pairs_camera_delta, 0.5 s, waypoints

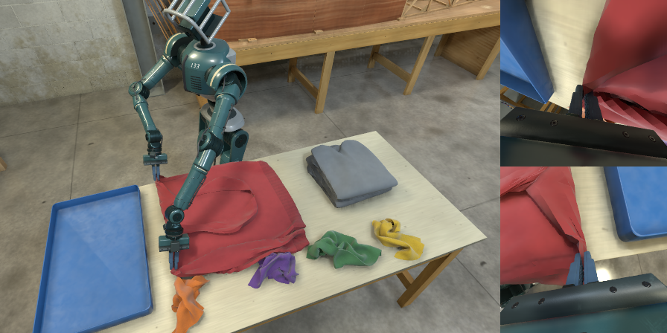R -470 58 1514, 0 98 21, -91 9 -41, 4. L -299 388 1178, -6 99 15, 93 0 36, 6. Base. Camera 1938, 0 -71 -70

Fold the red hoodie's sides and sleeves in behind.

R: position x=+0 y=+0 z=+0 rotation rx=+0.1 ry=+0.0 rz=+0.1 grip=-4 | L: position x=+1 y=+9 z=+5 rotation rx=-0.3 ry=+0.3 rz=-0.3 grip=+44 | base forward=+0 left=+0 turn_left=+0.0
